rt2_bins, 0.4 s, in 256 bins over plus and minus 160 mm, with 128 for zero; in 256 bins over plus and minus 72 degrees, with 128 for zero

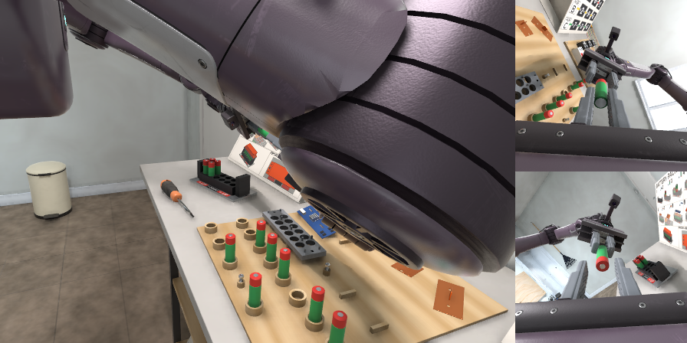R 473 -10 225, 0 99 17, 80 10 -59, 36. L 478 59 238, 0 -98 -18, -50 -15 85, 17. Base. Camera 118 -520 389, 49 81 -34, 86 -50 5

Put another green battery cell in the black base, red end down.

0 112 94 109 101 126 130 172 131 191 118 157 128 128 255 128 128 128
